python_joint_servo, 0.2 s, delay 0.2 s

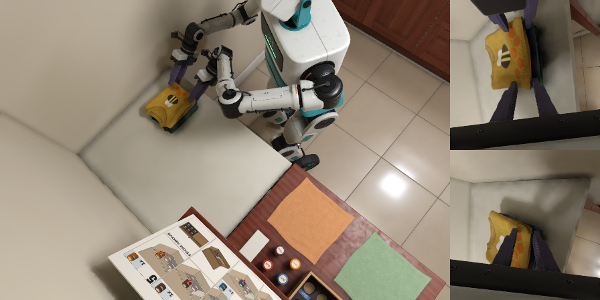R joints 10 28 -12 115 34 -71 -96, 538 -205 71, 63 30 -72, -62 -36 -69, 34. L joints 81 -15 -113 85 43 -92 45, 476 -91 69, 69 16 -70, -62 -36 -70, 34. Torso joints 348. Base. Camera 417 652 1348, 0 -34 -94, -95 31 -11
right.servo_j([0.168, 0.480, -0.202, 2.000, 0.590, -1.246, -1.669])
right.gripper.move(0.034)
left.servo_j([1.416, -0.258, -1.965, 1.486, 0.747, -1.614, 0.782])
left.gripper.move(0.034)
torso.move(0.348)
base.move(0.000, 0.000, 0.000)

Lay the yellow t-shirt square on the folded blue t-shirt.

right.servo_j([0.140, 0.531, -0.159, 2.090, 0.632, -1.314, -1.639])
left.servo_j([1.445, -0.286, -1.926, 1.528, 0.793, -1.665, 0.805])
